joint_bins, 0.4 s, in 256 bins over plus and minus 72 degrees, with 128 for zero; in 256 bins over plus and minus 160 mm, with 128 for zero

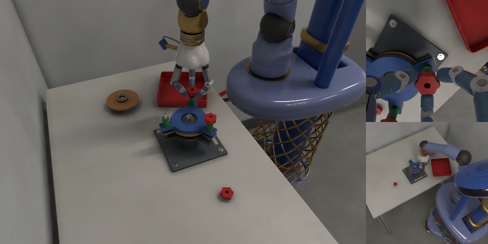R joints -24 10 -2 110 1 60 -165, 424 148 149, 0 0 -100, -99 -12 0, 31, tips 0 -23 145, 21 11 146, -20 12 146. Torso joints 498. Camera 673 758 647, -25 -68 -69, -94 35 -1

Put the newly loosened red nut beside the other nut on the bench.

114 128 113 129 131 128 208 69 128 125 129 129 129 129 124 130 128 128
